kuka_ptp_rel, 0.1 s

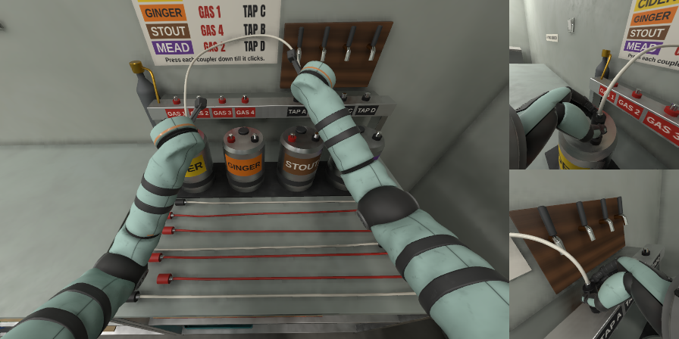R joints 79 18 -13 66 17 -85 132, 813 -155 293, 76 40 -51, 47 -89 1, 15, tips 13 26 104, 16 53 105, 3 54 105. L joints 56 15 -12 108 20 -120 143, 667 165 244, 78 -24 -58, -33 -94 -6, 16, tips 12 -25 104, 16 -53 105, 4 -54 105. Torso joints 175. Base. Head 0 32. Camera 216 -19 533, 70 1 -71, 0 -100 -1

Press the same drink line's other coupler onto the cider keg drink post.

R: PTP_REL {A1 -0.23, A2 0.02, A3 0.04, A4 0.23, A5 0.11, A6 0.14, A7 -0.05}
R: GRIP(0.1)
L: GRIP(0.4)
